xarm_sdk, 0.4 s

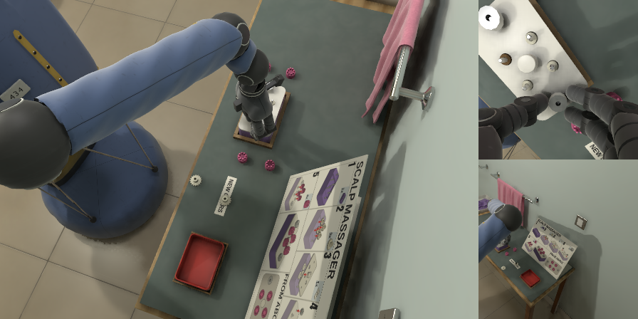R 680 205 88, 1 1 -100, 86 -51 0, 21, tips 0 -24 176, 15 19 178, -15 19 178. Camera 942 -239 1114, -23 30 -93, 87 48 -5
arm.set_servo_cartesian([679.9, 205.2, 87.5, 179.9, -0.6, 59.4])
arm.set_gripper_position(115)
arm.move_thumb(0.0, -24.0, 176.2)
arm.move_index(15.2, 19.1, 178.3)
arm.move_middle(-15.2, 19.0, 178.2)

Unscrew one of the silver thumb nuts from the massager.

arm.set_servo_cartesian([678.5, 204.7, 86.5, 179.9, -0.6, 58.9])
arm.set_gripper_position(156)
arm.move_thumb(0.0, -25.9, 176.7)
arm.move_index(15.2, 24.9, 178.4)
arm.move_middle(-15.2, 24.3, 178.3)
